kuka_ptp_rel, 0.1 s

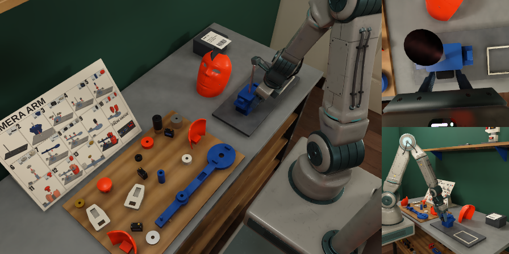R joints 36 16 1 142 44 12 -78, 371 -180 81, 27 -1 -96, 0 -100 1, 51. Torso joints 501. Base. Camera 50 613 946, 39 -49 -78, -78 -63 0

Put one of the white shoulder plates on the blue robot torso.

PTP_REL {A1 -3.13, A2 -1.94, A3 -3.36, A4 -0.21, A5 -3.38, A6 2.10, A7 3.69}
